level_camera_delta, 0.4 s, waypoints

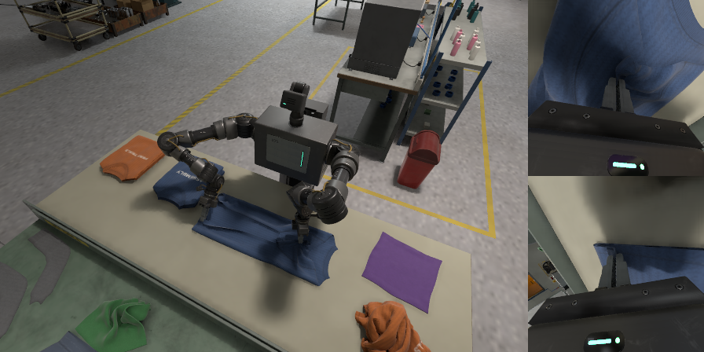R -293 1172 827, -30 75 -60, 33 67 67, 4. L 192 1163 705, 1 97 -24, 1 -24 -97, 4. Base. Camera 2016, 1 72 70, 100 -2 0

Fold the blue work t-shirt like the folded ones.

R501497502500500500513 L501499499502500500513 B500500500
